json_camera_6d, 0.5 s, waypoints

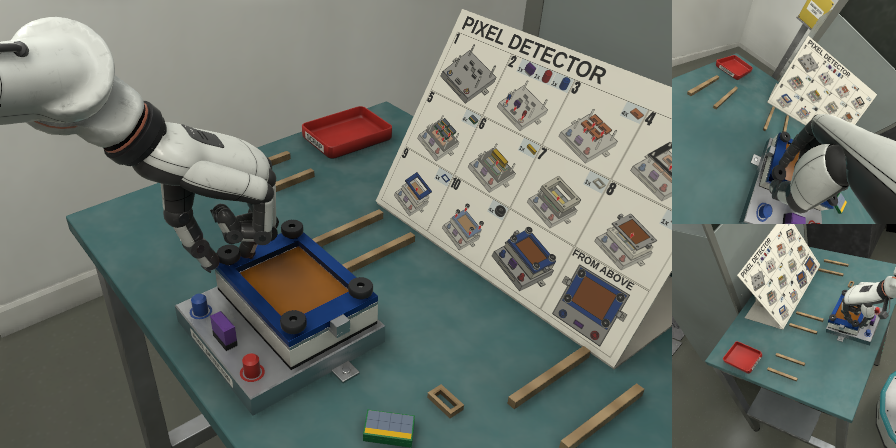R -127 30 840, 2 81 59, 89 -28 35, 11, tips 22 44 177, 22 90 178, 9 62 105, -14 57 94, -30 56 85. Base. Camera 611, -2 -81 -59
{"arm": {"position": [-0.127, 0.030, 0.840], "rotation": [-0.453, -0.517, 0.726, 0.891, -0.283, 0.354], "gripper": 0.011, "thumb": [0.022, 0.044, 0.177], "index": [0.022, 0.090, 0.178], "middle": [0.009, 0.062, 0.105], "ring": [-0.014, 0.057, 0.094], "little": [-0.030, 0.056, 0.085]}, "base": [0.000, 0.000, 0.000]}

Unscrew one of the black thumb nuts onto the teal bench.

{"arm": {"position": [-0.127, 0.031, 0.840], "rotation": [-0.453, -0.517, 0.726, 0.891, -0.282, 0.355], "gripper": 0.000, "thumb": [0.022, 0.053, 0.175], "index": [0.022, 0.079, 0.176], "middle": [0.009, 0.062, 0.102], "ring": [-0.014, 0.057, 0.092], "little": [-0.030, 0.056, 0.083]}, "base": [0.000, 0.000, 0.000]}
